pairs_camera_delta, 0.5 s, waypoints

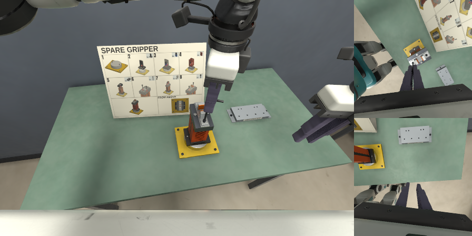R 349 52 401, 0 58 82, 100 5 -4, 24. L 85 -31 388, 0 59 81, 25 -78 57, 4. Base. Head 0 54. Camera 1359, 0 -58 -81

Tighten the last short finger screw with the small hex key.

L: position x=-3 y=+1 z=-1 rotation rx=+0.2 ry=+34.2 rz=+47.6 grip=-4 | base forward=+0 left=+0 turn_left=+0.0 | head pan=+0.1 tilt=-0.1
